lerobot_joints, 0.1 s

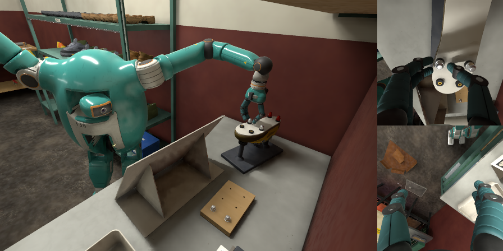R joints -4 147 35 84 -36 101 114, 365 -306 468, 0 0 -100, 0 100 0, 126, tips 0 -75 146, 12 74 147, -12 74 147. L joints 97 144 -102 96 -75 85 2, 117 683 199, 0 0 -100, 84 54 0, 26, tips 0 22 146, 12 -21 147, -12 -21 146. Torso joints 478. Base. Camera 850 334 600, -86 8 -51, 7 100 4
{"right_j1.pos": -4.4, "right_j2.pos": 146.8, "right_j3.pos": 34.9, "right_j4.pos": 83.7, "right_j5.pos": -35.5, "right_j6.pos": 101.3, "right_j7.pos": 113.8, "right_grip.pos": 100, "right_thumb_x.pos": 0.0, "right_thumb_y.pos": -74.9, "right_thumb_z.pos": 145.6, "right_index_x.pos": 11.5, "right_index_y.pos": 73.6, "right_index_z.pos": 146.7, "right_middle_x.pos": -11.5, "right_middle_y.pos": 73.6, "right_middle_z.pos": 146.7, "left_j1.pos": 97.2, "left_j2.pos": 144.3, "left_j3.pos": -102.2, "left_j4.pos": 96.1, "left_j5.pos": -75.3, "left_j6.pos": 84.5, "left_j7.pos": 1.8, "left_grip.pos": 21, "left_thumb_x.pos": 0.0, "left_thumb_y.pos": 22.3, "left_thumb_z.pos": 145.8, "left_index_x.pos": 11.5, "left_index_y.pos": -20.9, "left_index_z.pos": 146.6, "left_middle_x.pos": -11.5, "left_middle_y.pos": -21.1, "left_middle_z.pos": 146.5, "t1.pos": 477.8, "forward.pos": 0.0, "left.pos": 0.0, "turn_left.pos": 0.0}

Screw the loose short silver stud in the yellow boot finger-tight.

{"right_j1.pos": -4.8, "right_j2.pos": 146.9, "right_j3.pos": 34.9, "right_j4.pos": 83.7, "right_j5.pos": -35.5, "right_j6.pos": 101.1, "right_j7.pos": 113.7, "right_grip.pos": 100, "right_thumb_x.pos": 0.0, "right_thumb_y.pos": -74.9, "right_thumb_z.pos": 145.6, "right_index_x.pos": 11.5, "right_index_y.pos": 73.6, "right_index_z.pos": 146.8, "right_middle_x.pos": -11.5, "right_middle_y.pos": 73.6, "right_middle_z.pos": 146.8, "left_j1.pos": 94.3, "left_j2.pos": 143.9, "left_j3.pos": -101.6, "left_j4.pos": 96.3, "left_j5.pos": -73.8, "left_j6.pos": 82.8, "left_j7.pos": 30.5, "left_grip.pos": 21, "left_thumb_x.pos": 0.0, "left_thumb_y.pos": 22.2, "left_thumb_z.pos": 145.9, "left_index_x.pos": 11.5, "left_index_y.pos": -20.4, "left_index_z.pos": 146.5, "left_middle_x.pos": -11.5, "left_middle_y.pos": -21.2, "left_middle_z.pos": 146.4, "t1.pos": 478.4, "forward.pos": 0.0, "left.pos": 0.0, "turn_left.pos": 0.0}
